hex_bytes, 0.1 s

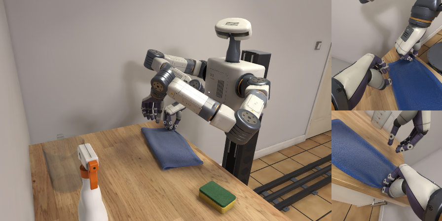R 45 501 1018, -11 99 -5, -92 -12 -37, 2, tips 15 33 126, 21 49 125, 4 51 126, -13 47 122, -28 49 109. L -24 417 936, 1 100 0, 38 0 -92, 20, tips 15 -29 124, 21 -64 125, 4 -65 125, -13 -65 121, -28 -67 110. Camera 521, 2 38 93, 100 -4 0

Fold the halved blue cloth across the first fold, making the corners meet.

8028067ED7D27FE7FEFFF8078417E47FF7E17F18067EB7F6800800800800800800800800800800800800C9D800800800800800800800800800800800800800800800
